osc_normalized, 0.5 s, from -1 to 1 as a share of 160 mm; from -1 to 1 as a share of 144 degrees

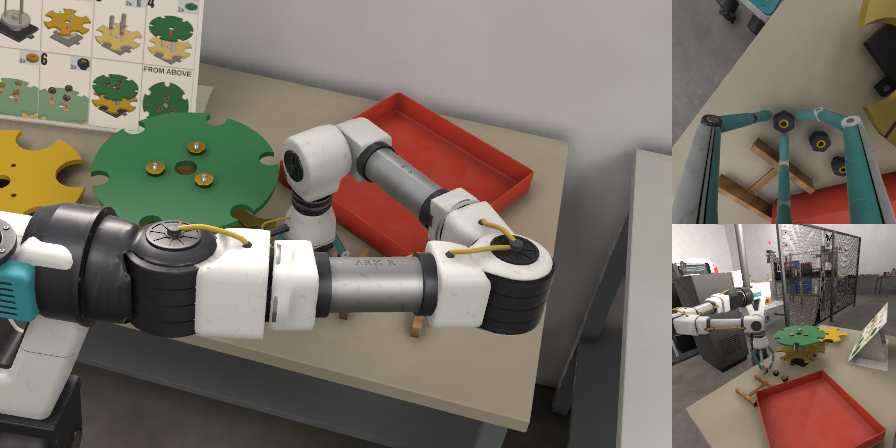R 373 -318 25, 0 0 -100, 99 12 0, 41, tips 0 -27 199, 23 13 199, -23 13 199. Base. Camera -632 -438 1140, 73 6 -68, 14 -99 7

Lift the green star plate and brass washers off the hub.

[0.024, 0.059, 0.696, -0.001, 0.002, -0.200, 0.50, 0.000, -0.007, 0.003, 0.006, 0.002, 0.004, -0.008, 0.006, 0.002, 0.000, 0.000, 0.000]
